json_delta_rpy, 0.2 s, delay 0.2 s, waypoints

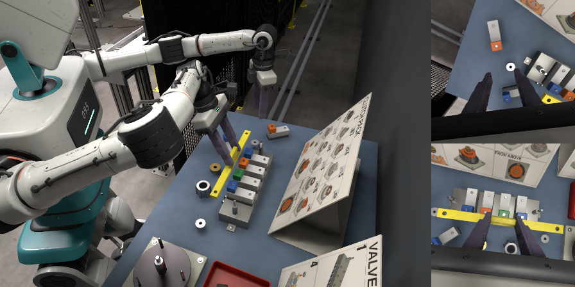R 501 4 1011, 36 -20 -91, -47 -88 1, 49. L 626 221 998, 0 0 -100, 12 -99 0, 48. Base. Camera 422 -597 1606, 4 74 -67, 99 -9 -4

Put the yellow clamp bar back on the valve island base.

{"right": {"position": {"x": 49.8, "y": -3.2, "z": -22.5}, "rotation": {"roll": 0.2, "pitch": -0.7, "yaw": 0.3}, "grip": 0.31}, "left": {"position": {"x": -0.4, "y": 0.2, "z": 0.4}}, "base": {"forward": -0.5, "left": 0.0, "turn_left": 0.0}}
